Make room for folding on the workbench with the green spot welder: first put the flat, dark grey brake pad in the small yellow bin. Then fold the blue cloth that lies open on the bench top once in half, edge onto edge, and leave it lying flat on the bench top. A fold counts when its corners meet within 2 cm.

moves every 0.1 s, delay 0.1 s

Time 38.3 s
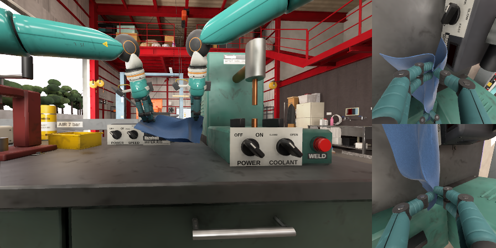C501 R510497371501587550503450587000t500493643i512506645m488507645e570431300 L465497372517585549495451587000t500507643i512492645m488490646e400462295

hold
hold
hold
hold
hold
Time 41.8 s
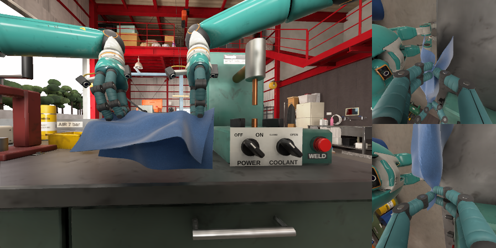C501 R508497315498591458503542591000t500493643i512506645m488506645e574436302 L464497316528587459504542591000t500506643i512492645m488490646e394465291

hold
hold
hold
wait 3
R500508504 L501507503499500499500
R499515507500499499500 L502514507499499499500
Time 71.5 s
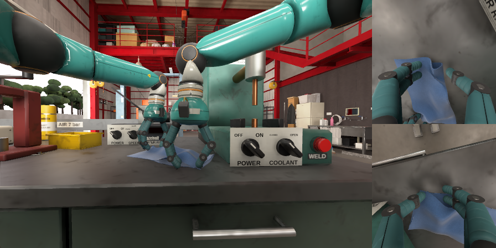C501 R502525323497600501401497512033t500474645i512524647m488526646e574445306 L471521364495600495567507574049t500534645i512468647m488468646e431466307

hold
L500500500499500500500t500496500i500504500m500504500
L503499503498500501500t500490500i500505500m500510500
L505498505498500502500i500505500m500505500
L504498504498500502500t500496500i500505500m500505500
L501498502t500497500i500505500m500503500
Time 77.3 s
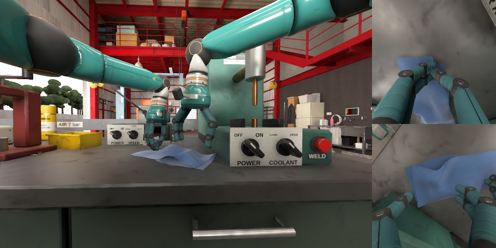C501 R506514342493600506426491566084t500449645i512550647m488550647e576441304 L472523365493599492567511573000t500500645i512497647m488499646e436467307

R505500522501516501500
R504500518501514501500
R503503514501512501500
R502507509501507501500
R501511504
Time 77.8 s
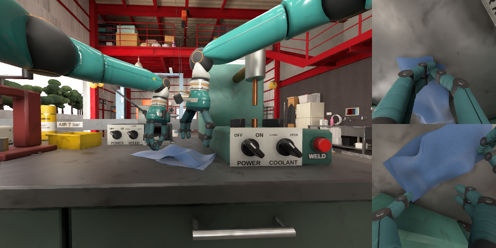C501 R508515351493599509444488582084t500449645i512550647m488550647e574442305 L472523365493599492567511573000t500500645i512497647m488499646e436467307

R500508502
hold
R500500500
hold
R500501501
R501504504
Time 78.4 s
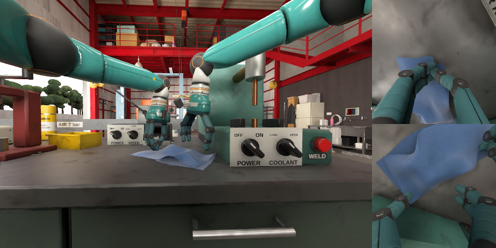C501 R508517351493599510444488582084t500449645i512550647m488550647e574444306 L472523365493599492567511573000t500500645i512497647m488499646e436467307

R501508507
R501511506
R500511503
R500509501
R500506500
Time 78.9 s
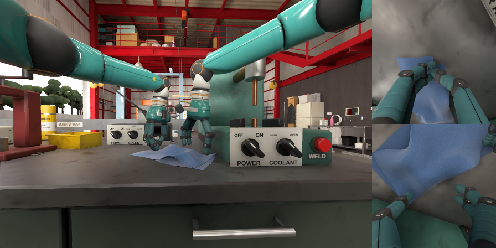C501 R509522354493599510444488582084t500449645i512550647m488550647e573447307 L472523365493599492567511573000t500500645i512497647m488499646e436467307

R500505500
R500504501
R500504501
hold
R500504500
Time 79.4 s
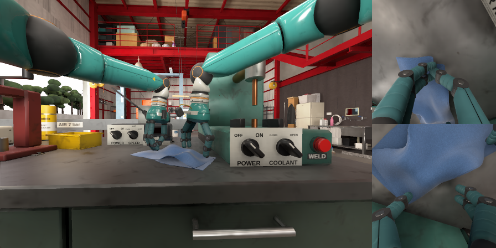C501 R509523354493599509444488582085t500448645i512550647m488550647e573447307 L472523366493599492567511573000t500500645i512497647m488499646e436467307

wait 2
Rt500500501 L500493501t500489494i500510495m500508496
L500487500t500499498i500502498m500500499
L498486498t500511501i500493500m500490501
L495490496t500507501i500497500m500495501
L494493495t500514501i500490500m500487501
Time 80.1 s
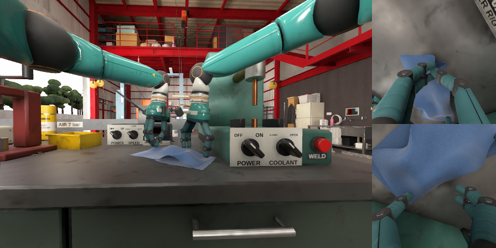C501 R509523354493599509444489582084t500448646i512550647m488550647e573447307 L471518365493599492567511573000t500504644i512494646m488496645e434465307

L493496494t500518501i500484500m500482501
L493497494t500524500i500477500m500477500
L492498494499500501500t500526500i500474500m500474500
L493497494t500527500i500472500m500472500
L493498494
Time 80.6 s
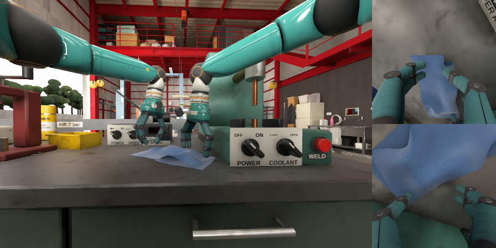C501 R509523354493599509443489582085t500448646i512550647m488550647e573447307 L468516361492599492567512573049t500534646i512468647m488468647e428463306

L494500494
L495502495
L497501498
hold
R500503500
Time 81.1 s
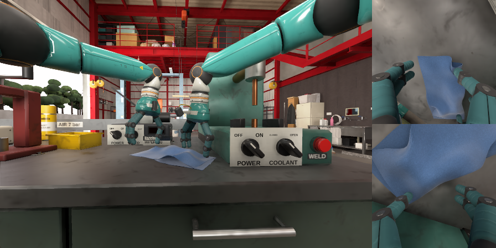C501 R509523354493599509443489582085t500448646i512550647m488550647e573447307 L465516359492599492567512573079t500549646i512452646m488452647e424463305

hold
R500504500
hold
L500501500
L502505502
L503510504
L502511503
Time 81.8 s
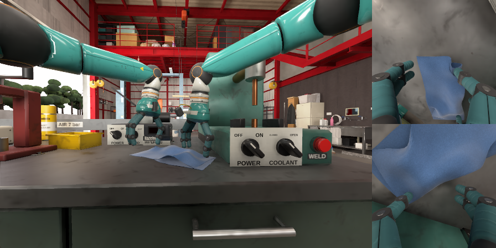C501 R509523354493599509443489582084t500449646i512550647m488550647e573447307 L466518360492599492567512573080t500549646i512452646m488452647e425464305

L500511501
Rt500500499 L500510500
L500507500
L500505500
L499504500
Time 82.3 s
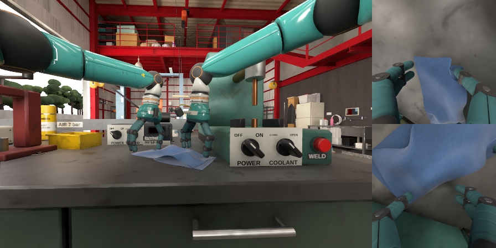C501 R509523354493599509443489582084t500449645i512550647m488550647e573448307 L466522360492599492567512573079t500549646i512452646m488452647e425467306

Rt500499501 L499504500
hold
L497503499
R500504501 L495503499t500501500
L492503498
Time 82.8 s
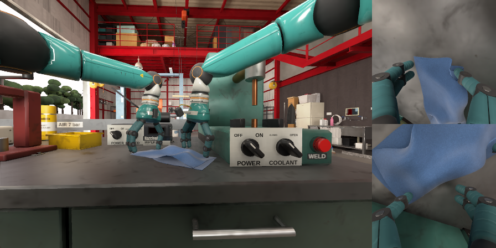C501 R509523354493599509444488582085t500448645i512550647m488550647e573448307 L465522360492599492567511573080t500550645i512452646m488452647e424467305

L490503498
Rt500500501 L489503497
L489503497t500499500
L489503497
L489503497t500498500
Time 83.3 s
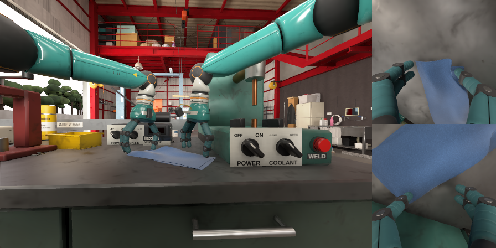C501 R509523354493599509444489582084t500449646i512550647m488550647e573448307 L460523358493599493568511573081t500551645i512452646m488452647e418467304

L489503497
R500504500 L489503498
L490502498t500498500
L491502498
Rt500498500 L494503499t500497501
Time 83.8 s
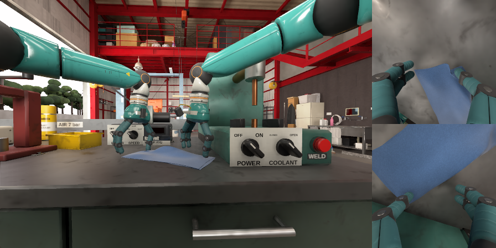C501 R508523354493599509444489582084t500449646i512550647m488550647e573448307 L456522357493599492568511573081t500550645i512452646m488452647e414467302

hold
hold
Rt500497500 L499503501499498501500i500502500m500501500
L501503501498495501500t500493500i500506500m500505500
L501504501500494500500t500499500i500501500m500501500
L499505500503497498500t500493500i500505500m500505500
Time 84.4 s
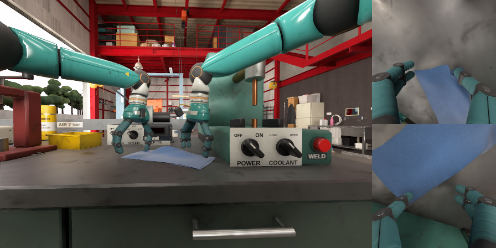C501 R508523354493599509444488582084t500449646i512550647m488550647e573448307 L456522357493599492565510576075t500547646i512455646m488454647e414467302

L497506499504499497500t500499500i500501500m500501500
L497506499504499496500t500497500i500504500m500504500
L497504500503499497500t500490500i500509500m500509500
Rt500497499 L498503500t500499500i500499500m500499500
Rt500496499 L499503501t500497500i500502500m500502500
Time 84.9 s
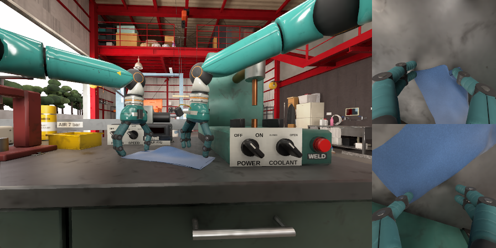C501 R508523354493599509444488582084t500449646i512550647m488550647e573448307 L456524357500600500564500577064t500542645i512461646m488460647e408468300

L500504501t500493500i500505500m500505500
L500504502t500499500i500501500m500501500
L500504502t500495500i500503500m500504500
L500504502t500491499i500506499m500507499
R501504500t500497501 L500504503t500489499i500508499m500509499
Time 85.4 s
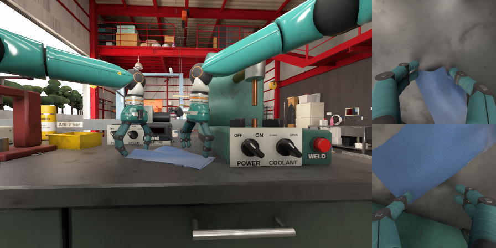C501 R508523354493599509444488582084t500449645i512550647m488550647e573448307 L457524357500600499564500577060t500539645i512463646m488461646e409468300

L500504502t500491499
Li500504500m500505500
Rt500496500 L498504500500499501500t500497500
hold
Lt500499501
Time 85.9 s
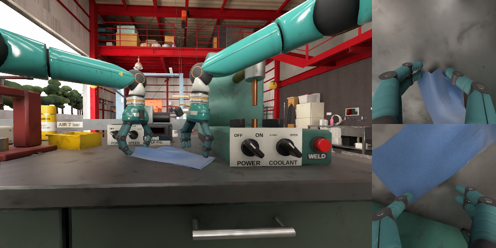C501 R508523354493599509444488582084t500449646i512550647m488550647e573448307 L457524358500600500564500577044t500531644i512471646m488470646e410468301

L499498501m500500501
L498494501t500501501i500498501m500498501
L499489500t500503501i500496501m500496501
L500485500t500504500i500495500
L500484500i500496500
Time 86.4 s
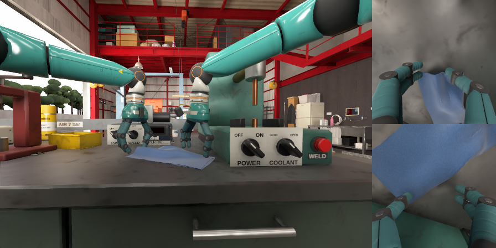C501 R508523354493599509444488582085t500448645i512550647m488550647e573448307 L457520358500600500563501577047t500533646i512469647m488468647e410466300

L500486500i500498500
L500489500
hold
hold
hold
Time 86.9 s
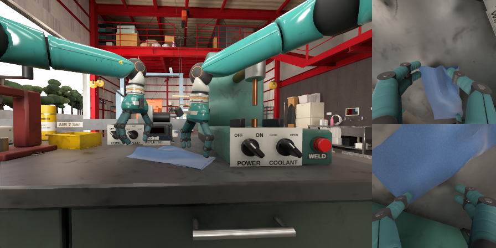C501 R508523354493599509444488582085t500448645i512550647m488550647e573448307 L457515358500600500563501577052t500535645i512466646m488467647e410463300

Rt500498501
hold
L500501501
hold
Rt500498500
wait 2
R501504500 L503501499501498500500t500492500i500508500m500509500
L506502497501496499500t500488500i500512500m500512500
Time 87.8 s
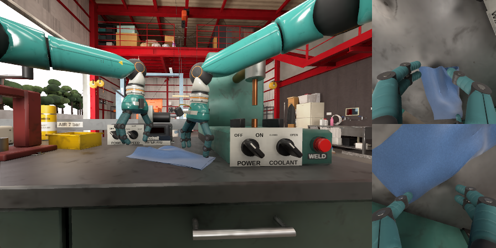C501 R508523354493599509444489582085t500448646i512550647m488550647e573448307 L457515358499600500562500578049t500534645i512467647m488468647e410464300

L508502497501494499500t500488500i500512500m500513500
L509502497502493499500t500489500i500511500m500506500
L510502497502493498500t500495500i500505500m500506500
L509503496501494498500t500496500i500505500
Rt500499499 L509503496501494499500t500496499i500503499m500505499
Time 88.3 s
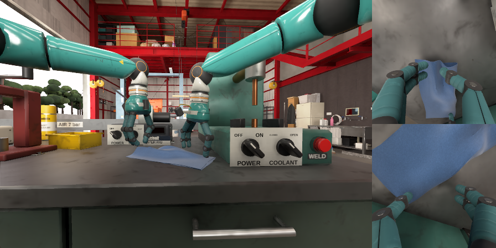C501 R508523354493599509444489582085t500448646i512550647m488550647e573447307 L462516356502600503553496585021t500520645i512481647m488481647e410464300

L509502497502493499500t500498500i500502500m500502500
L508502497502494499500
L506502498501495499500
L503501499
hold
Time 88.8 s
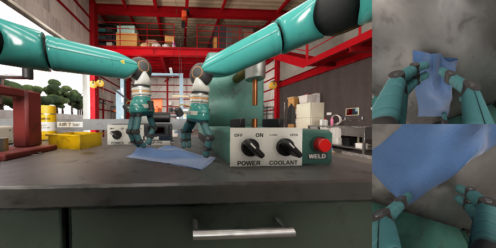C501 R509523354493599509444488582085t500448645i512550647m488550647e573448307 L466517354503600506544493590018t500518645i512483646m488483647e410465300

R500504501t500499501
hold
R501504500 L500502501
L501508501499500501500
L501514501498499501500
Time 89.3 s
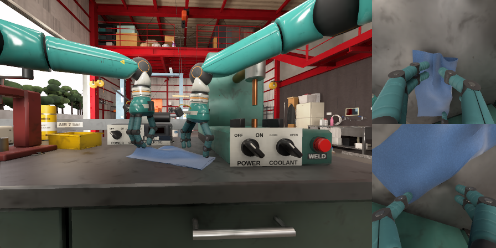C501 R508523354493599509444489582085t500448645i512550647m488550647e573448307 L466518354503600505544494590018t500518645i512483646m488483647e410465301

L500516500497499501500
L500515500497500501500
L501510501497500502500
L500505501497500502500
Rt500499501 L500505501t500501500
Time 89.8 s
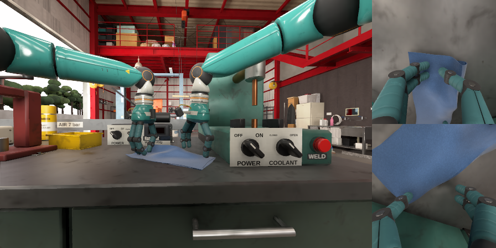C501 R509523354493599509444488582085t500448645i512550647m488550647e573448307 L466523355500600500543500590017t500517645i512483646m488484647e413468302

R500504501 L500504500m500499500
hold
L500503501t500504500i500496500m500496500
Lt500505501
R501504500 L501503502t500507501i500493500m500493500
Rt500499500 L501503504t500508502i500493501m500492501
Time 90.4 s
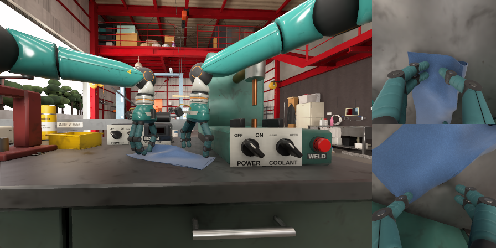C501 R508523354493599509444489582085t500448646i512550647m488550647e573448307 L466523355500600500543500590020t500519645i512482646m488482646e414468302

L501503504t500510501i500491501m500491501
L501503503t500512501i500491501m500491501
L501503503t500513501i500491501m500491501
L501503503t500512501i500490501m500490501
L501503503t500513501i500489501m500489501
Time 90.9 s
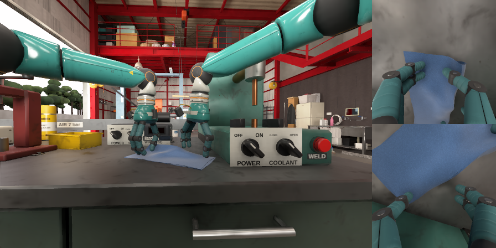C501 R509523354493599509444489582084t500449646i512550647m488550647e573448307 L467523356500600500543500590037t500528645i512473646m488473646e415468303

L501503504t500512501i500490500m500489500
Rt500499499 L501503504t500514501i500489500m500488500
L501503503i500491500
L502503503t500512500i500491500m500491500
L502503503t500504500i500497500m500496500
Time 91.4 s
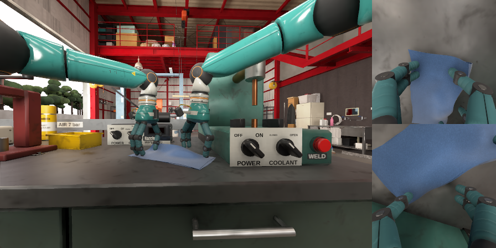C501 R509523354493599509444488582084t500449645i512550647m488550647e573448307 L468523358500600500543500590062t500540646i512461647m488461646e417468304

L501503503t500492499i500506499m500507499
R500504501t500499501 L501503503t500483498i500513499m500514499
L501503503t500482498i500514499m500515499
Rt500499501 L501503503t500492499i500506500m500506500
L501503503t500506501i500495501m500495501
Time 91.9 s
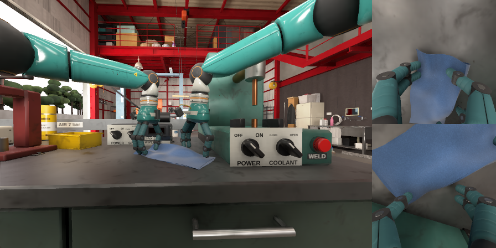C501 R508523354493599509444488582085t500448645i512550647m488550647e573448307 L469524359500600500543500590040t500528644i512470645m488470646e419468304

Lt500515502i500488501m500489501
L500503501t500515502i500488501m500489501
Lt500513501i500490500m500490500
Lt500510500i500493500m500492500
Lt500508500
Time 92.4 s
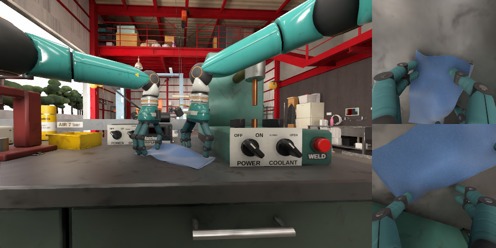C501 R508523354493599509444489582085t500448645i512550647m488550647e573448307 L469524360500600500543500590065t500541645i512458646m488460646e419468304

Li500499500m500496500
Lt500501500m500499500
Lt500494500i500505500m500504500
L500503501497500502500t500488500i500509500m500509500
L500501501494501503500t500485499i500511500m500511500
Rt500500501 L500501502493503504500t500500501i500501500m500500501
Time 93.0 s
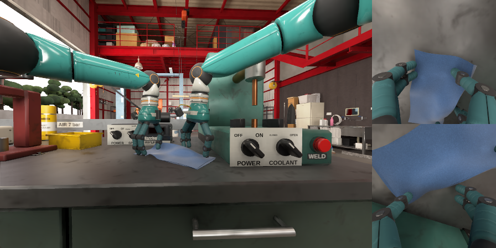C501 R508523354493599509444489582085t500448645i512550647m488550647e573448307 L469523360499600498543503590059t500538645i512461646m488463646e422468305

L498503504495508503500t500506501m500496500
L498504504497511502500t500506501i500499500m500497500
L498504505499512501500t500505501
L498504505499510501500t500505501i500501500
Lm500501500
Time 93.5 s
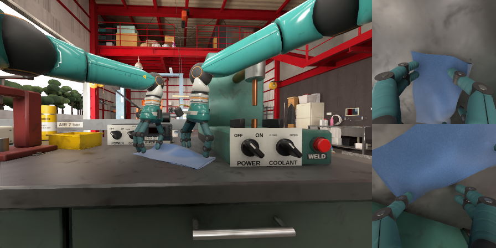C501 R508523354493599509444489582085t500448646i512550647m488550647e573448307 L468523362495600493557508581056t500536645i512463646m488462646e427468306

Rt500499500 Lt500505501
R501504501 Lt500505501
Lt500505501
Lt500505501
L500504500
L500505500501500499500t500500501i500501500m500501500
Rt500499500 L500506500505500496500t500494500i500505500m500505500
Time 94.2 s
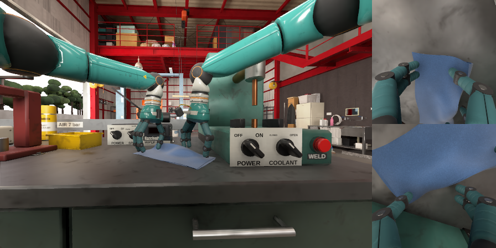C501 R509523354493599509444489582085t500448646i512550647m488550647e573448307 L468523362496600494559507580058t500538646i512463647m488463646e426468306

L499506500507500495500t500498500i500502500m500502500
R500504500 L499504500
L500503501t500498500i500501500m500501500
L501503502t500492498i500506499m500506499
Rt500499500 L501503503t500486497i500510498m500510498
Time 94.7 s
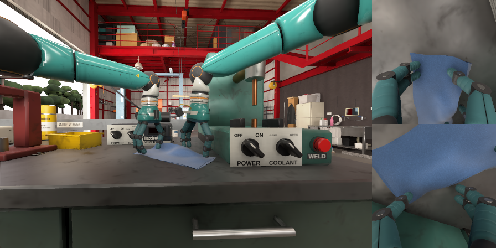C501 R508523354493599509444488582085t500448646i512550647m488550647e573448307 L468523363500600501559499580050t500533645i512466646m488466646e421468305

L502503503t500484496i500513498m500513498
L502502503499500501500t500487497i500511498m500512498
L502501504495500503500t500490498i500509499m500511499
L503500504494500504500t500492499i500508499m500509499
L503501503497500503500
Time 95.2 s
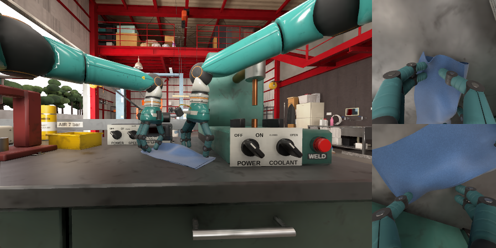C501 R509523354493599509444489582085t500448645i512550647m488550647e573448307 L469524364496600495559506580017t500515641i512481644m488482644e429468306

L502503502t500494500i500507500m500506500
L501503503499501501500t500497500i500504500m500503500
L502503503t500495499i500506499m500505499
L502504503499500501500t500497500i500505500m500504500
R500505501 Lt500500501i500503500m500502500
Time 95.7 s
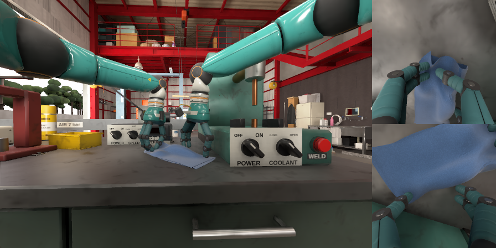C501 R508523354493599509444488582085t500448645i512550647m488550647e573448307 L470524365494600493559509580009t500511642i512485645m488484645e433468307

Lt500503502i500501501m500501501
R501504500 L500504501t500503502
Lt500504503i500500501m500500501
Li500499501
R500504501t500499500 Lt500504502
L500505501
L499505501500499500500
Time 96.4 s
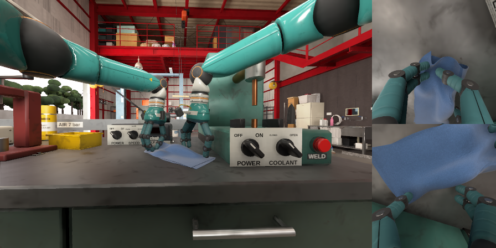C501 R508523354493599509444488582084t500448645i512550647m488550647e573448307 L471524366494600493560509580010t500512643i512484646m488484646e434468307

L497504499500497499500
L494503498501496499500t500504502
L491503497501494499500m500499501
L488503495501492499500
L487504494501492499500t500502501
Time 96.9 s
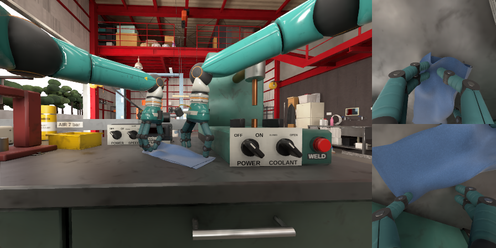C501 R508523354493599509444489582084t500448645i512550647m488550647e573448307 L467523364497600495552506585014t500515644i512484646m488484646e427468306

L488503494501492499500
L489503495502493499500
L491503497504495498500
L494503499505497498500
Rt500496501 L496503500504498498500
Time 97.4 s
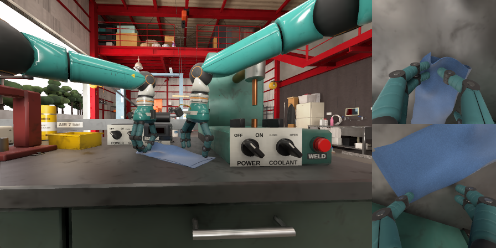C501 R508523354493599509444488582082t500451645i512550647m488550647e573448307 L464523362500600501544498590014t500516645i512484646m488485646e416468303

hold
R501505501
Rt500495500
R501505500
Rt500495500
hold
Rt500494500 L499503501500501500500
L500503502500502500500t500503501i500497501m500496501
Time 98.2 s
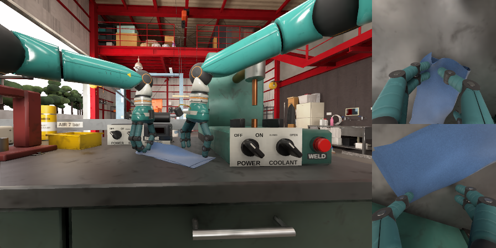C501 R508523354493599509444488582083t500450646i512550647m488550647e573448307 L463523362502600503543497590014t500516645i512485646m488485646e415468303

R502504500t500494499 L502503503500503501500t500507501i500494501m500493501
R502505500 L502503503500504501500t500508501i500493501m500492501
L502503503500504500500t500508500i500492500m500491500
L503503502500503500500i500492501m500491501
R501504500 L503503502500503500500t500505500i500491501m500489501
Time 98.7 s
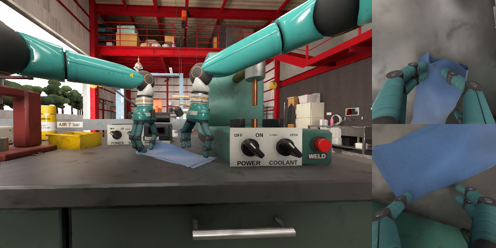C501 R508523354493599509444488582086t500447645i512550647m488550647e573448307 L464523363501600502549497587028t500524646i512479646m488480646e417468304

L503503503500504500500t500504500i500491501m500489501
Rt500497500 L503503503500504500500t500507500i500489500m500487500
R501505500 L502504502500503500500i500490500m500489500
L502504502500503500500t500506500i500490500m500488500
Rt500498501 L502503502500504500500m500490501
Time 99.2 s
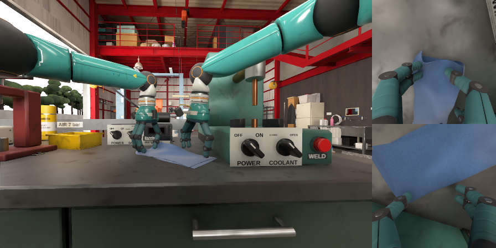C501 R508523354493599509444488582086t500447645i512550647m488550647e573448307 L466523364501600502554498584046t500531645i512468646m488468646e420468304

L502503503500504500500t500507500i500491501m500489501
L502504503500503500500t500507500i500492501m500491501
Rt500498500 L502504502500503500500t500509500i500491500m500490500
R501504500 L501504502t500505500i500493500
Rt500499500 L501504503t500504500i500492500m500490500
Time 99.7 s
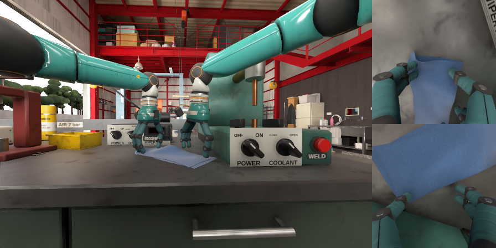C501 R508523354493599509444489582085t500448646i512550647m488550647e573448307 L468523365501600501559498581064t500540645i512458646m488459646e422469305

L501503503
L501503503t500504500i500493500m500491500
L501503503i500496500
L501503503t500505500i500495501m500491500
L501503503t500504500i500497501m500493500
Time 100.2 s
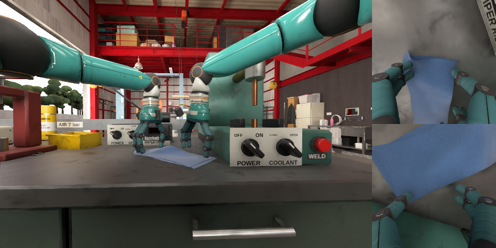C501 R508523354493599509444488582085t500448645i512550647m488550647e573448307 L469523367501600501559498581077t500544645i512449646m488451646e425469306

L501503503t500506500i500496501m500492500
L501504503t500504500
L500504503500500500500i500500501m500496500
Li500502500m500498500
L499503501i500504500m500500501
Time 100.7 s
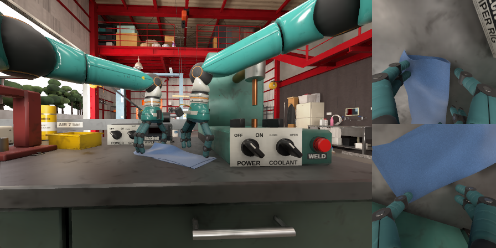C501 R508523354493599509444488582085t500448645i512550647m488550647e573448307 L469523368500600501559499581088t500550645i512444647m488445646e427469306

Rt500499501 Li500505500m500501500
Li500506501m500502500
Li500506501m500503500
R500505501t500499500 Li500506501m500503500
Li500506500m500503500
R501504501 Li500506500m500503500
L500498501i500506500
L500492501i500505501m500502501
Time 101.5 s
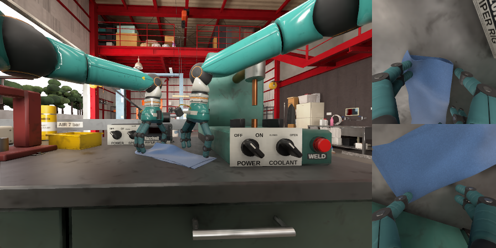C501 R508523354493599509444489582085t500448646i512550647m488550647e573448307 L469523368500600501559499581083t500550645i512450646m488450646e427468306

R501504500t500501500 L500486500i500502501
Rt500501500 L499483498499500501500i500498500
L497483496498499502500i500497500m500500499
L495487494497498502500m500499500
L495492494497498502500
